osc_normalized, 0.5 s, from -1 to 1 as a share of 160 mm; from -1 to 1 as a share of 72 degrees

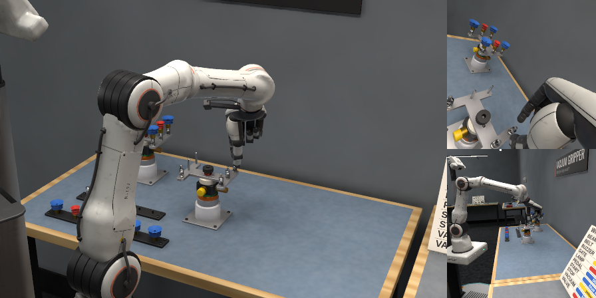R 615 225 188, 1 3 -100, 57 82 3, 13, tips 21 42 177, 22 91 178, 9 62 106, -14 57 94, -30 55 84. Camera -455 -955 917, 60 69 -41, 76 -65 1

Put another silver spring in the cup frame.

[-0.113, 0.153, 0.187, 0.001, 0.000, -0.025, 0.81, 0.000, 0.000, 0.000, 0.000, 0.000, 0.000, 0.000, 0.000, 0.000, 0.000, 0.000, 0.000, 0.000, 0.000, 0.000]
